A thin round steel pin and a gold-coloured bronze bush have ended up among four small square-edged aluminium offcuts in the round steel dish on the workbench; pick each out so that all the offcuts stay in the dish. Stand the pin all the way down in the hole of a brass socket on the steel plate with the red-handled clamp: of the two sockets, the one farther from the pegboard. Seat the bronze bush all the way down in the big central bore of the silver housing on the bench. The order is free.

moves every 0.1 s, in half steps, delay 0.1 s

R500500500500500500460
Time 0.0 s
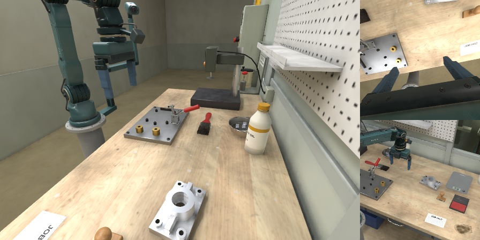C528 R457540370500600500471500404110

R511504502498500499460
R527512505496500495460
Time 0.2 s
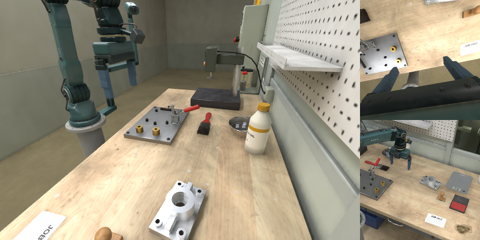C528 R457540370500600500471500404110

R552518510493500491500
R571522514492500486460
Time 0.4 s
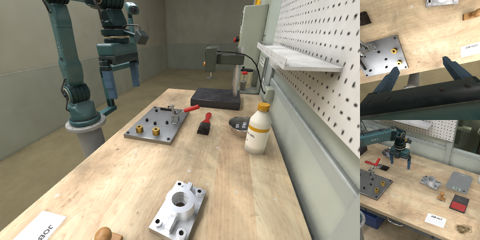C528 R462541371503600498471498404085

R588526520491502483465
R600530528491502480500
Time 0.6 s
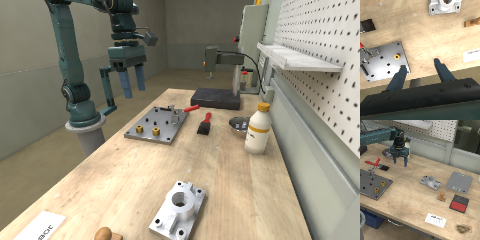C528 R471544373508600495470497405050

R609528535492502479500
R612526542493502477500
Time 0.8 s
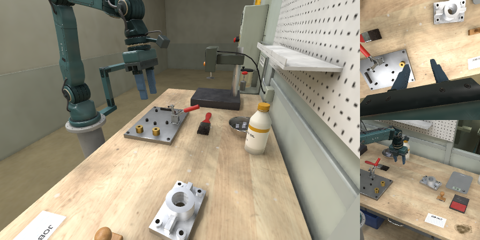C528 R481547376514599491469496405050

R612524542493502477500
R615526539493504477500
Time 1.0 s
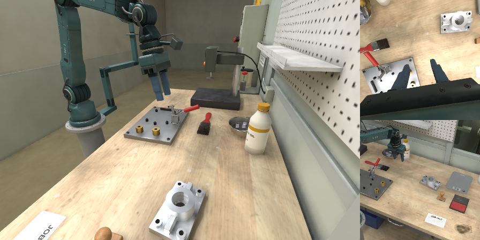C528 R492549380522597489468496405050

R619526534493506477500
R620524530494508480500
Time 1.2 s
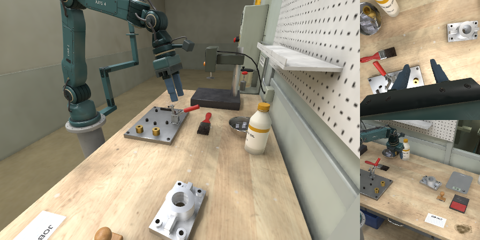C528 R504552383528595486466496406050

R616520528494508480500
R613520526492508481500
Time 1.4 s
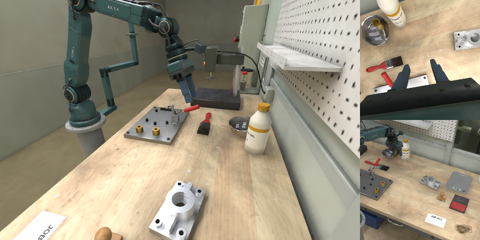C528 R512554386532593484464496407050

R610522527492510481500
R610528527491512483500
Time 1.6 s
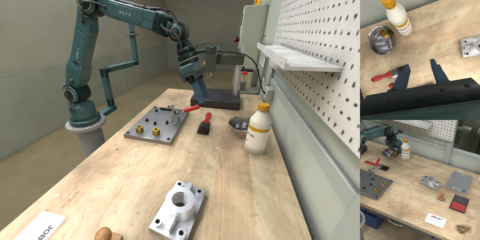C528 R523556388537591481461496408050

R610532527491512483500
R615534527491512483500
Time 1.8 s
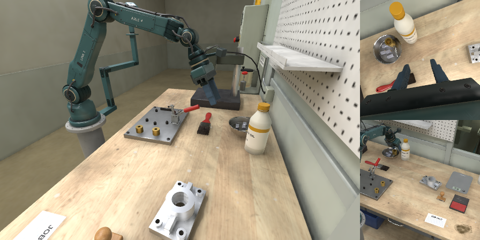C528 R537559391542587475456496410050

R614536529492514481500
R605540531492516481500
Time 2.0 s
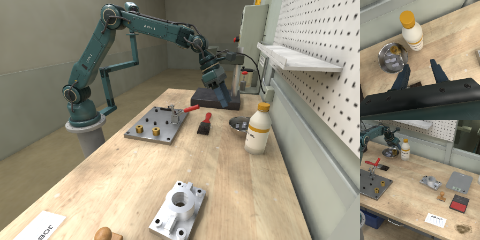C528 R548563394546584471452496412050

R598546535492516481500
R594552542492514481500
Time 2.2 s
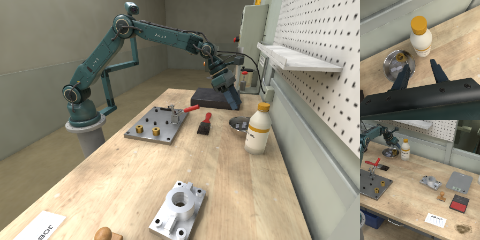C528 R556566396548581468448497415050

R581552544492512481500
R566550542493512484500
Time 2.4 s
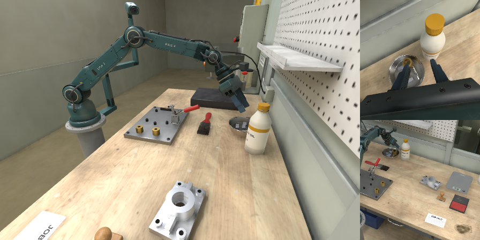C528 R566573402552577462443499418050

R552548534494510487500
R541546525496506491500
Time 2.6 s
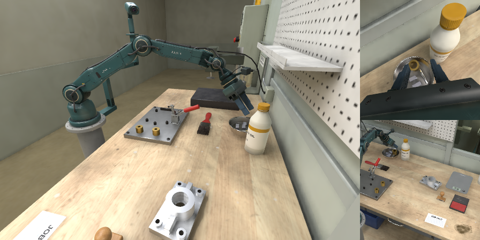C528 R572577405554573459440499420050

R528538512
R519530504
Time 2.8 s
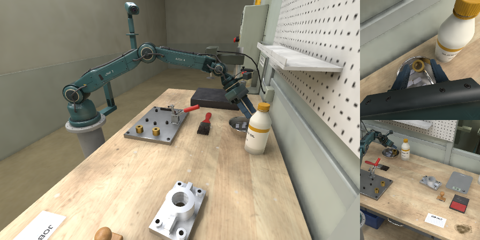C528 R575581407555572458439500421050

R511520502
R504510500
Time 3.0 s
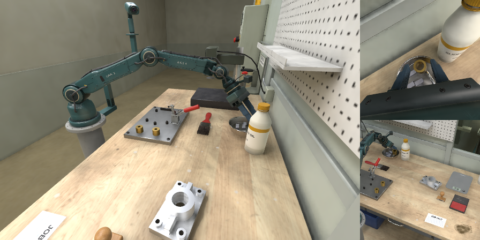C528 R576584407555572458439500421050

hold
hold
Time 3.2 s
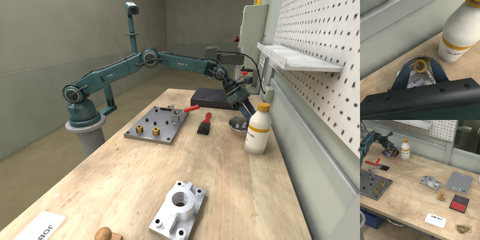C528 R576584407555572458439500421050

hold
R509518496
R517538494
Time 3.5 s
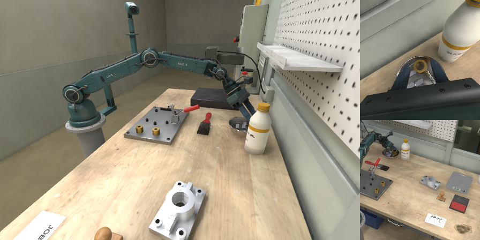C528 R576584407555572458439500421050

R519550492
R513546494
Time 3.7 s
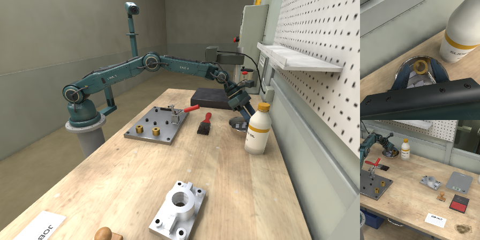C528 R578589406555572458439500421050

R507538497
R503528499
